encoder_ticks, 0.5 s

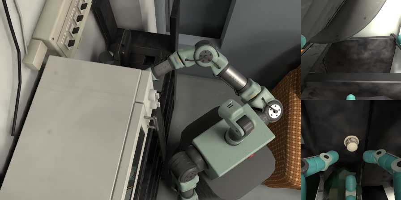R joints 122 -15 -115 77 -72 66 136, 449 209 1171, 10 20 -97, -27 95 17, 44, tips 0 -30 147, 26 15 146, -26 15 146. L joints -22 6 -11 49 3 -22 2, 49 243 468, 12 1 -99, -94 32 -11, 142, tips 0 82 147, 71 -41 147, -71 -41 147. Torso joints 490. Camera -36 332 2484, 32 -13 -94, -55 -83 -7
3432,1875,736,2925,1234,2797,3595,44,0,-30,147,26,15,146,-26,15,146,1793,2122,1921,2601,2087,1801,2066,142,0,82,147,71,-41,147,-71,-41,147,490

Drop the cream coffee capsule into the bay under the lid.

3408,1859,720,2910,1225,2785,3600,44,0,-30,147,27,15,147,-27,15,146,1793,2122,1921,2601,2087,1801,2066,142,0,82,147,71,-41,147,-71,-41,147,490
